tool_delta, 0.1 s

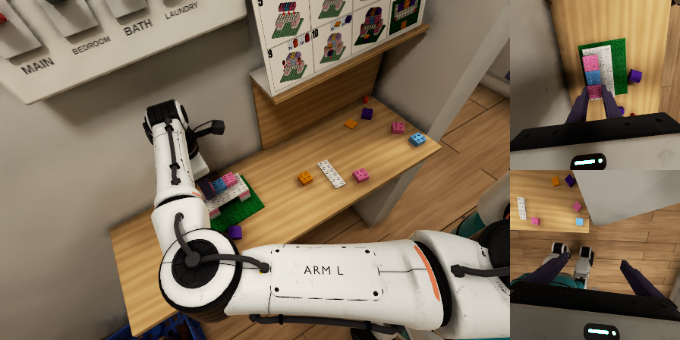R 520 370 462, 0 100 0, 92 0 39, 128. L -204 577 351, 0 100 1, 51 0 -86, 31. Base. Camera 652, -11 82 57, 99 13 0

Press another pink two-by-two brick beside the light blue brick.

R500500500 L499502503499500500490 B500500500
